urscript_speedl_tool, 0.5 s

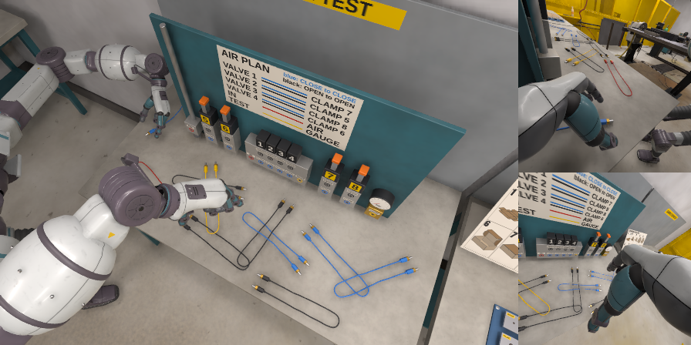R -134 731 287, 0 100 0, 95 0 32, 83, tips 21 -14 152, 22 125 154, 8 54 93. L -488 1109 816, -53 73 -44, -67 -4 74, 58, tips 21 -5 153, 21 -112 155, 9 -55 93. Base. Camera 1949, -3 88 47, 100 3 0

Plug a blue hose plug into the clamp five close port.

speedl(in_tool([0.000, 0.000, 0.000, 0.00, 0.00, 0.00]), a=5) # right
rq_move(76) # right
set_thumb([0.000, 0.000, 0.000]) # right
set_index([0.000, 0.000, 0.000]) # right
set_middle([0.000, 0.000, 0.000]) # right
speedl(in_tool([0.004, -0.002, 0.002, 0.05, -0.49, 0.04]), a=5) # left
rq_move(193) # left
set_thumb([0.007, -0.030, -0.040]) # left
set_index([0.008, 0.034, -0.040]) # left
set_middle([0.000, 0.000, 0.000]) # left
set_base([0.000, 0.000, 0.000])
